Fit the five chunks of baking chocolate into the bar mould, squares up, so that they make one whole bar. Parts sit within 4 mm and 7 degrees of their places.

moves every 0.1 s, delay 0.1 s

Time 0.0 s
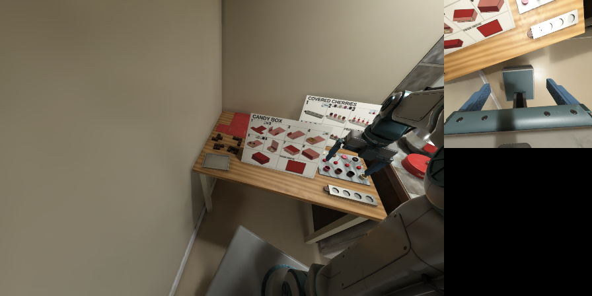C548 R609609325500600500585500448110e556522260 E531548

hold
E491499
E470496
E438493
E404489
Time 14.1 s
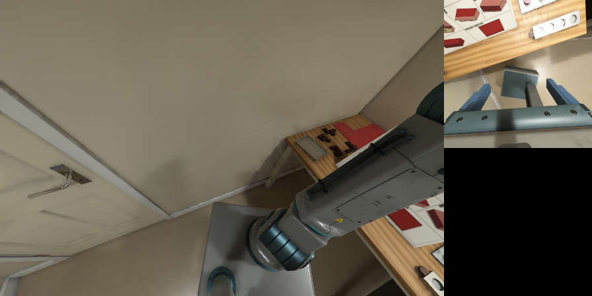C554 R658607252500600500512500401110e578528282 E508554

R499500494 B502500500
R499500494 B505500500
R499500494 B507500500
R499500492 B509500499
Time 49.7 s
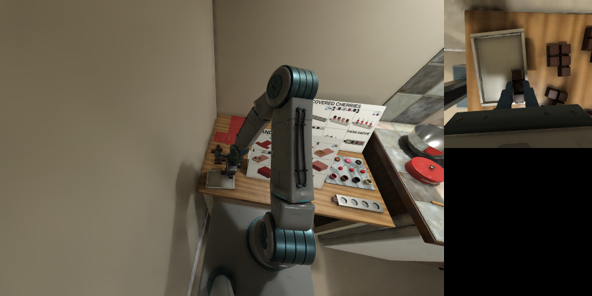C554 R505696347478597501505501600020e542555335 E508554

hold
hold
R499501499
R499502500
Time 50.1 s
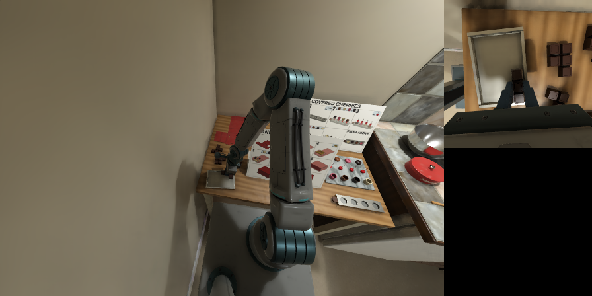C554 R505697347478597501505500600020e541555335 E508554

R500503500
R501504500
R500504500
hold
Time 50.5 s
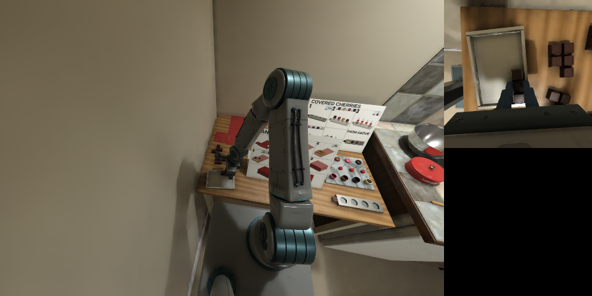C554 R505699347478597501505500600020e540557336 E508554

R500501500
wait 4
R501500501
hold
R501500501
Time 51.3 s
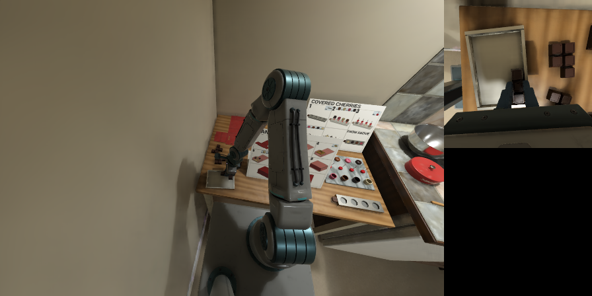C554 R505699347478597501505500600020e540557337 E508554

hold
hold
hold
R501500500500500500515
R501500500500500500513
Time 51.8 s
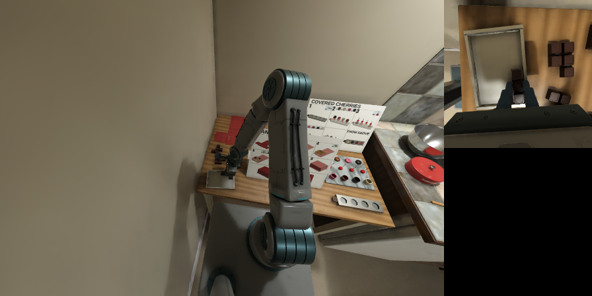C554 R505699347478597501505500600022e540557337 E508554

hold
hold
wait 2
R500494500
R500487500500501499500
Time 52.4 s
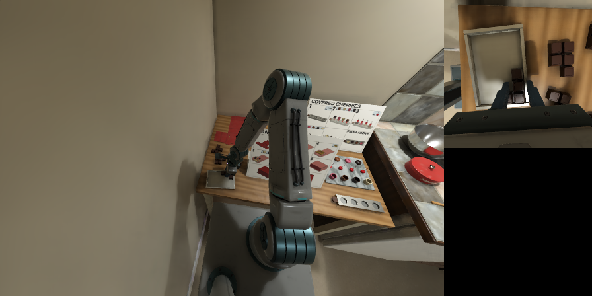C554 R505699347478597501505500600033e541557336 E508554

R500481500500502499500
R499479500500504499500
R500481501500508499500
R500485502499512498505
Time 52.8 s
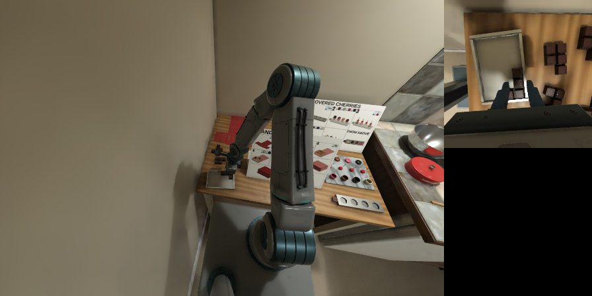C554 R505691348479598502510500600033e541549330 E508554

R499489503499516498500
R497490504499519498500
R496491505499520498500
R496491507499519498500
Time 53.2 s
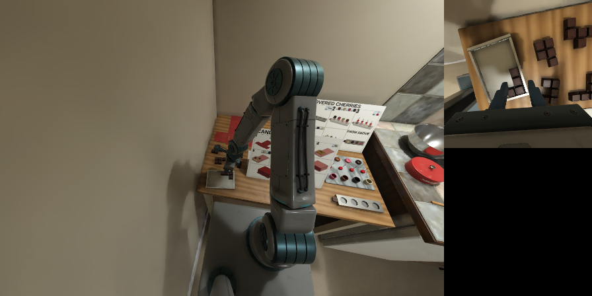C554 R504686349483598505533501594038e535545326 E508554

R495492508499519498500
R495493508499519498500
R494494508499519498500
R495495508499519498500
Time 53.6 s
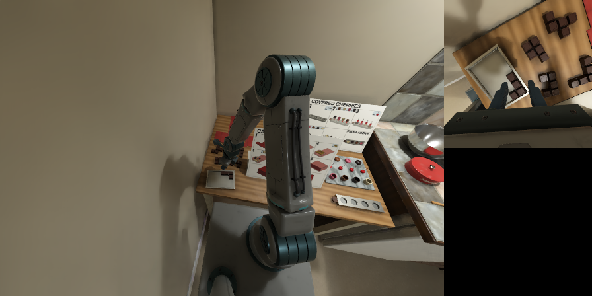C554 R503684352487599508555501583038e530543323 E508554

R496496507499519498500
R497497507499520498504
R499497506499520499500
R500497506499519499500
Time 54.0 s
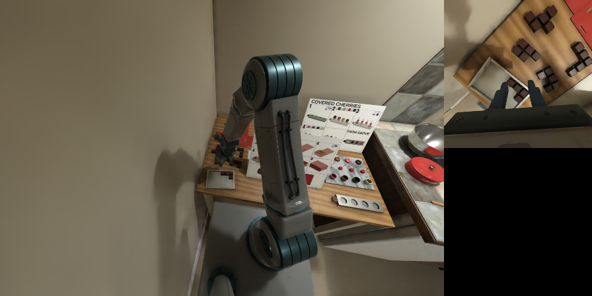C554 R501682355492599509577500564041e522542320 E508554

R500497507499519500500
R499498508499519500500
R500498508499519500500
R500498508498519500500
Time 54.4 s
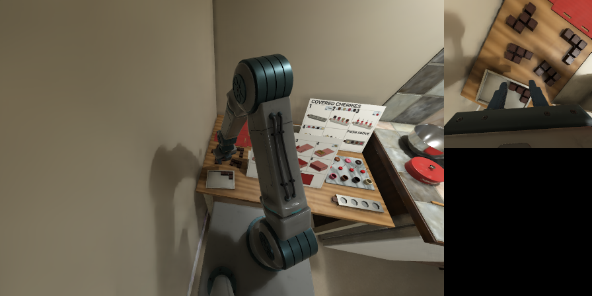C554 R501681358495599509592501540042e518542319 E508554

R501498509498519499500
R501499509499520499500
R501499509499520500500
R501498509499519500500
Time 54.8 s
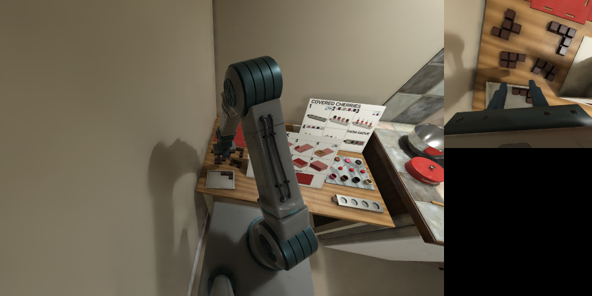C554 R501680362498600508599501513042e513543318 E508554

R502498510499519500500
R502499510499519500504
R502499510499519500500
R503500510499519500500
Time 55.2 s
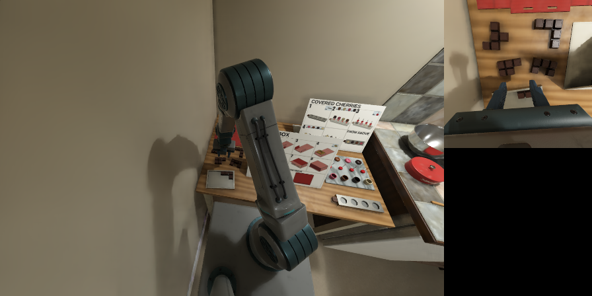C554 R501679366500600507599501484046e510544318 E508554

R504500510499519499500
R505500511499520499500
R505500510499520500500e489507501
R506501511500519500503
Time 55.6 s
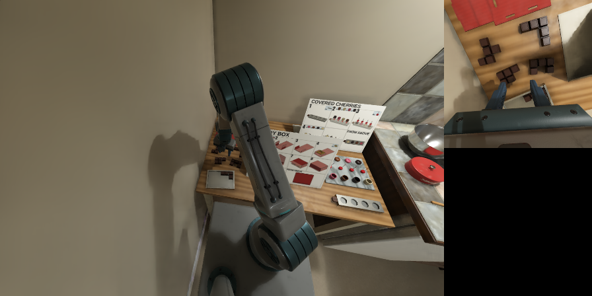C554 R503679371503600504589499454046e505548319 E508554

R506501512501519500500
R507502512501519500497
R507503513500519500500
R507503514500519500500
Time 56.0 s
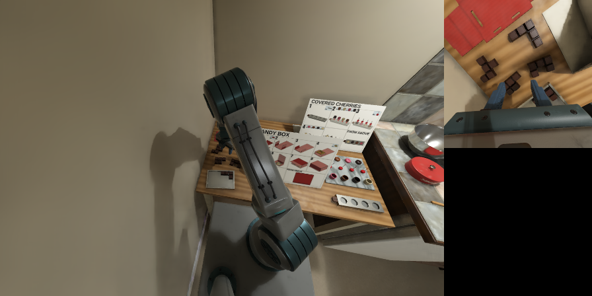C554 R505680375504600504575500434046e502550320 E508554

R508504514500520499500
R508504513500520499500
R508504514501519500500
R509504514501519500503
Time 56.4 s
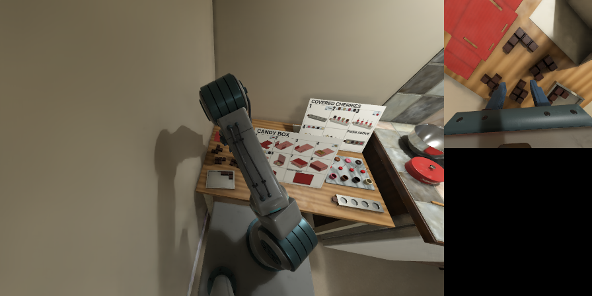C554 R508681381505600502553499415046e499555323 E508554

R508505514500519500500
R507505513500519499496
R508506513501520499500
R509507513501520500500
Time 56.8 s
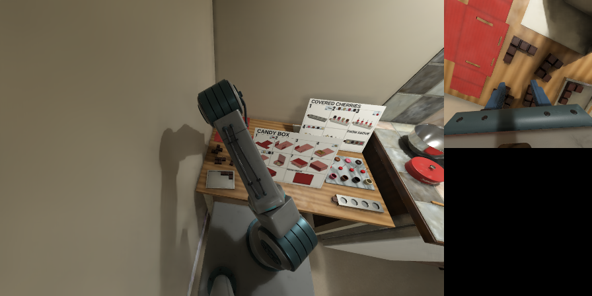C554 R512684387507600501524499403043e497562327 E508554

R512510512500519500500
R515514511500519500500
R517517510500519500500
R518518509500519500500
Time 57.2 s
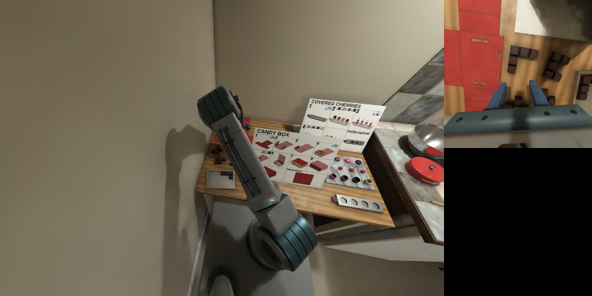C554 R518688392507600499495500400043e497569332 E508554

R516516507500515500500
R511512505501511500500
R505505502501506500500
R502501501
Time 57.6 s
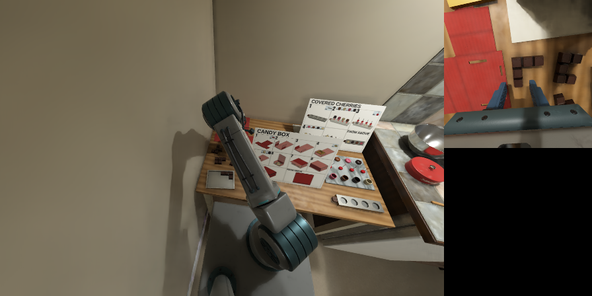C554 R523695395507600498475500403043e499575336 E508554

hold
hold
R500502499500500500503
R500505498500500500496
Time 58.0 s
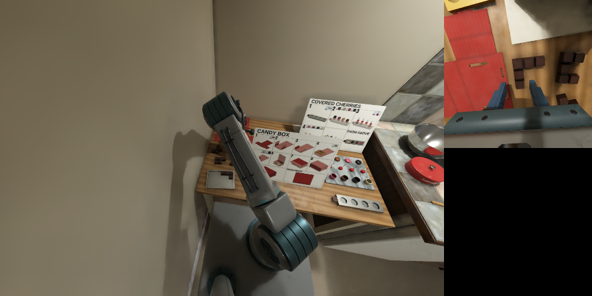C554 R523695395507600498474500403043e499575336 E508554

R501508498500499500497
R501510499500499500497
R500512498500499500497
R500512498
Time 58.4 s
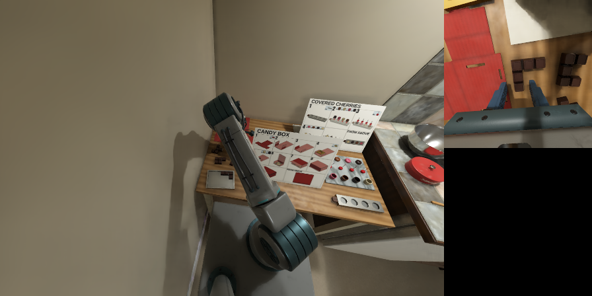C554 R524698395507600498475500403036e499576337 E508554

R500509499500499500497
R501506500
R500503500500500500496
hold
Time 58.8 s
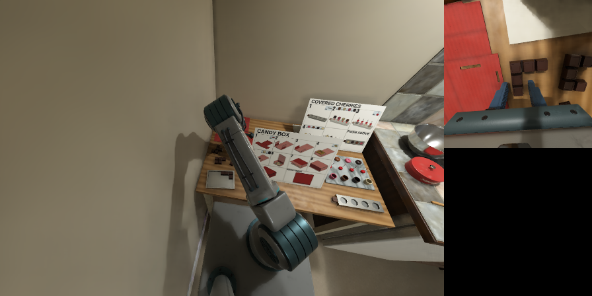C554 R524702394507600498476500403035e499579338 E508554

hold
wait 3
R500500500500500500496
hold
R501500500500500500496
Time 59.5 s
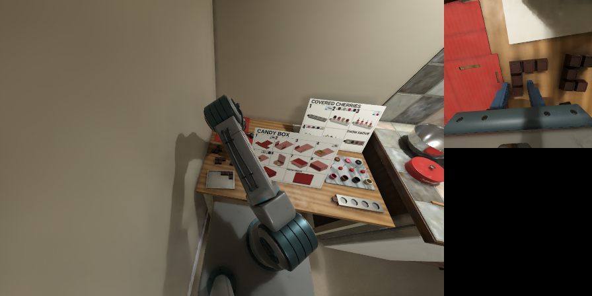C554 R524702394507600498476500403031e499579338 E508554

hold
R500500500500500500496
hold
R500500500500500500496
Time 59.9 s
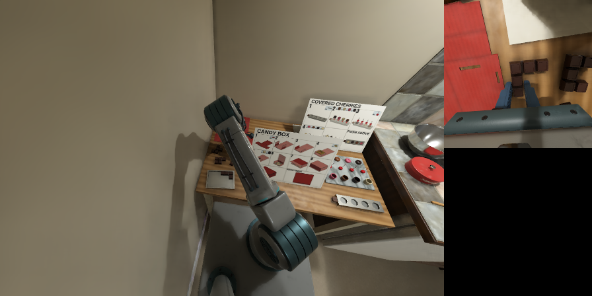C554 R524702394507600498476500403023e499579338 E508554

hold
R500500499500500500496
hold
R500500500
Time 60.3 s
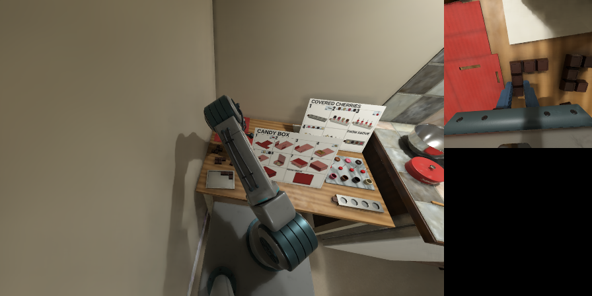C554 R524702394507600498476500403021e499579338 E508554

hold
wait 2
R500495500
R500489500
R500482499
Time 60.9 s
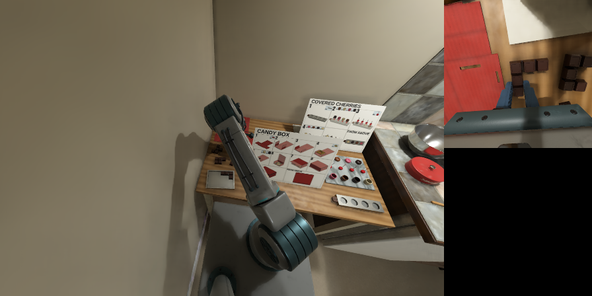C554 R524701394507600498476500403021e499578338 E508554

R499479499
R499480500
R500486500
R501493501
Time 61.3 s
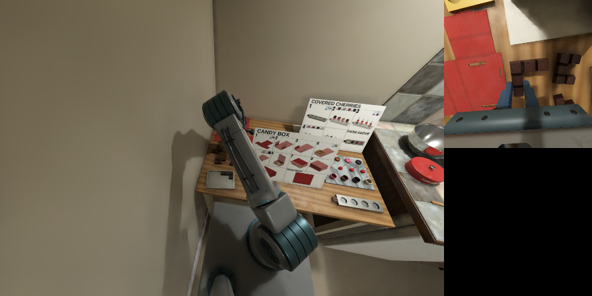C554 R523693394507600499476500403021e499573335 E508554

hold
hold
hold
R496497497500496500500
R491494494500492500500
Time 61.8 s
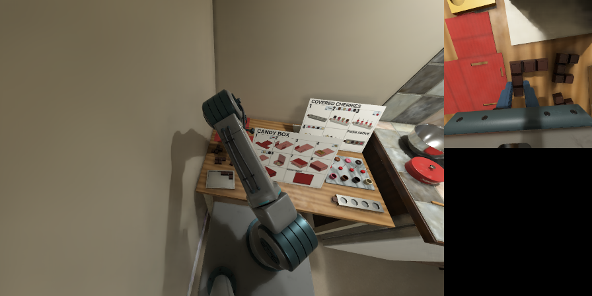C554 R523692394507600498476500403021e499572335 E508554

R485490492500487500500
R481488491500483500500
R480488488500481500500
R481490486500481500500
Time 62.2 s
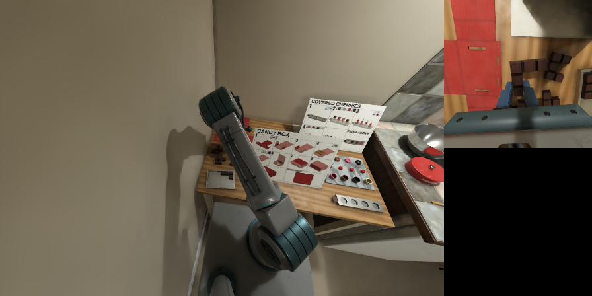C554 R517688391507600500497500400021e497567331 E508554

R483493485499482500500
R484497484499482500500e495489489
R485499483500481500500
R485500480500481500500
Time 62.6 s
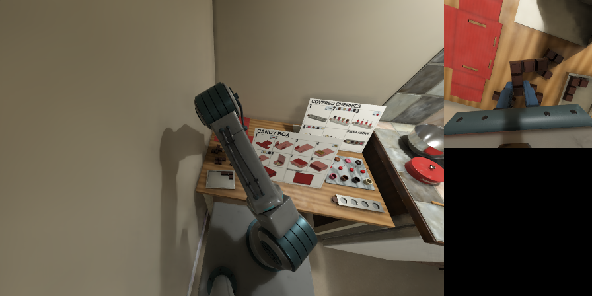C554 R510686384507600501524500403021e496562326 E508554

R487499480500482500500
R487499480500482500500
R487500479500481500500
R487501478499481500500
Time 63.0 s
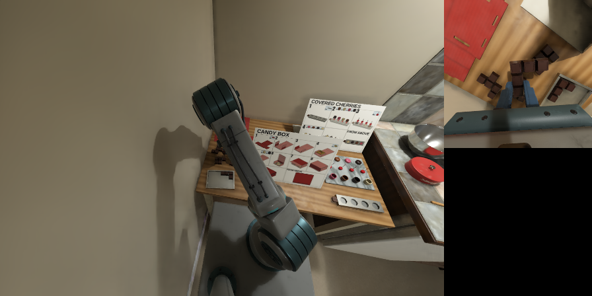C554 R504685376506600504549500413021e495556321 E508554

R488501478499482500500
R487501478500482500500
R487501478500481500500
R486501477500481500500
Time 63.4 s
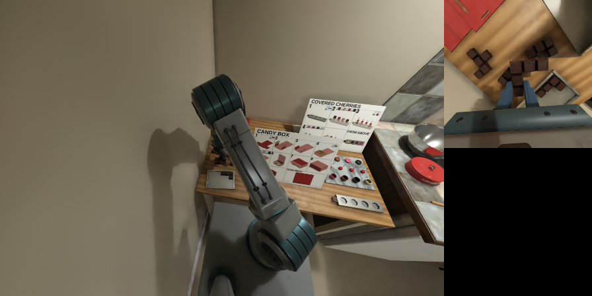C554 R498686365505600505573500432021e496552317 E508554

R486501478500482500500
R485502477500482500500
R483502475500481500500
R482503473500481500500
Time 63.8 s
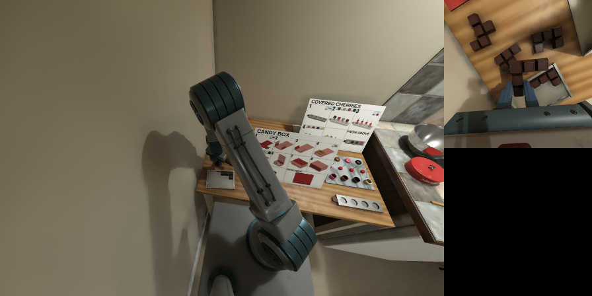C554 R492687357504600506587500451021e496549315 E508554

R481505469500482500500
R480508467499482500500
R482509471500481500500
R486510476500482500500
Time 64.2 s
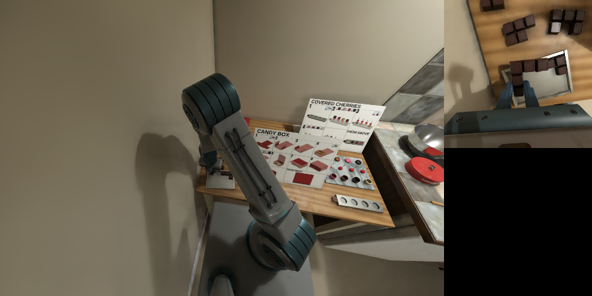C554 R484689344502600506597500477021e493548311 E508554

R491511486500486501500
R496513495499491501500
R499512500
R500509500500499500500
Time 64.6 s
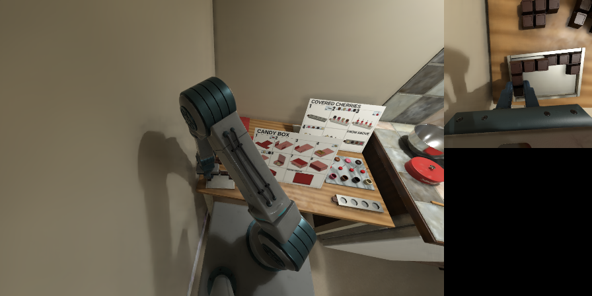C554 R481694339500600506600500495021e491550312 E508554

R501505499
R501502500
hold
hold
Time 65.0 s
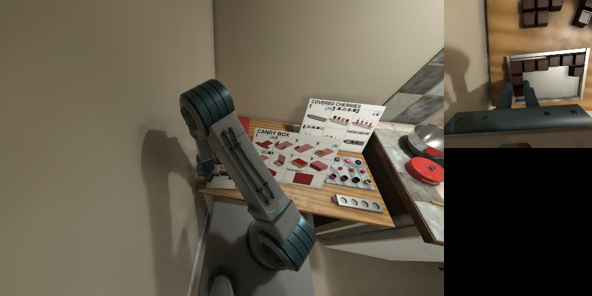C554 R481696339500600507600500495021e491553314 E508554

hold
R501501501
R501502501
R501503501
R501502501
R502502501
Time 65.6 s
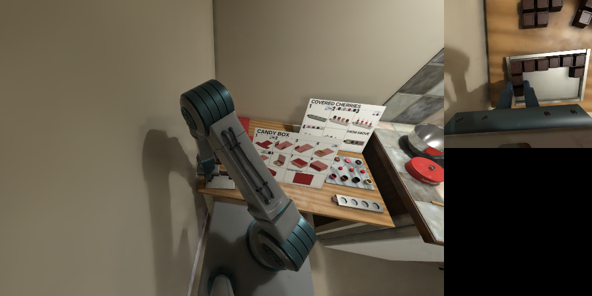C554 R481697339500600507600500495021e491553315 E508554

hold
hold
hold
R500501499
R500502499
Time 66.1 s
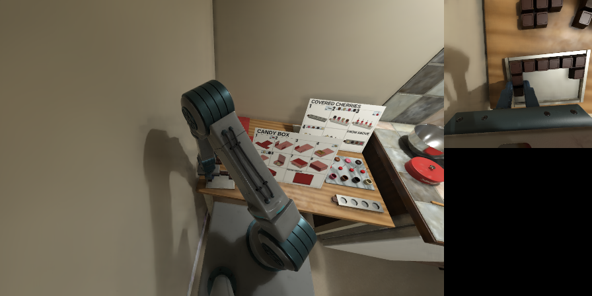C554 R481698340500600507600500495021e491554315 E508554

R500503499
R500504499
R500504500
R500503500
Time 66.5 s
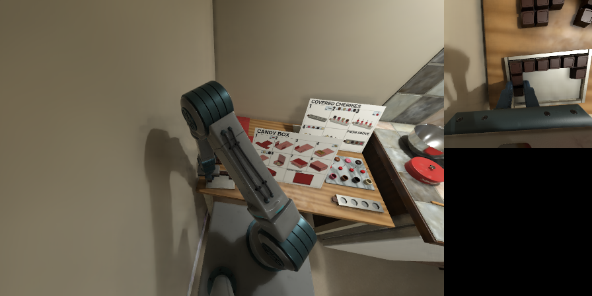C554 R481699339500600507600500495021e490555316 E508554

hold
hold
hold
R500500500500500500514
R500500500500500500512
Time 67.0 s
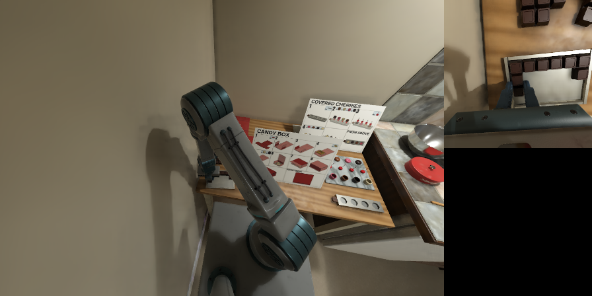C554 R481700339500600507600500495021e490555316 E508554

hold
hold
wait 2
R500494500
R500488500500499500500
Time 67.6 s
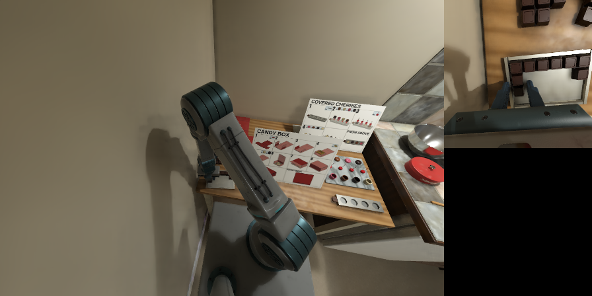C554 R481700339500600507600500495033e490555316 E508554

R500481499500498500500
R501479499500497500504
R502482502500492500500
R503488506499488499500
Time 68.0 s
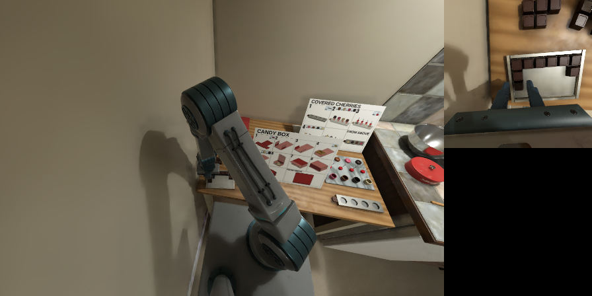C554 R481692339500600507600500499037e494549312 E508554

R505492513499484499500
R507493520499482500500
R510493527499481500500
R512494531499480500500
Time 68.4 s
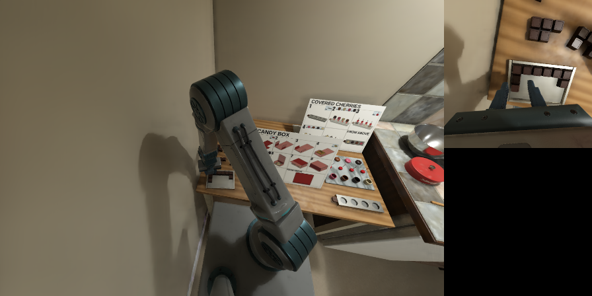C554 R484689345499600505597500522037e501547316 E508554

R512496534499480499500
R512498534499481499505
R511499531499481500500
R511500529499481500500
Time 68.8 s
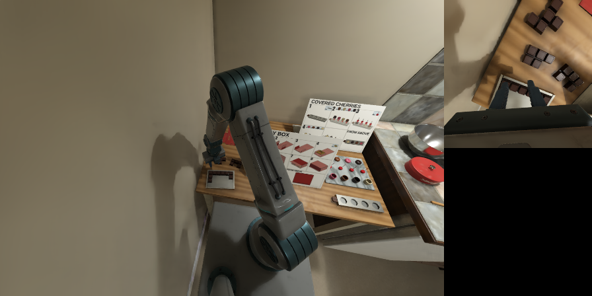C554 R488687357499600504589499546041e507549322 E508554

R510500530499481500500
R509500532500481499500
R508502533500481499500
R508503533500481499500
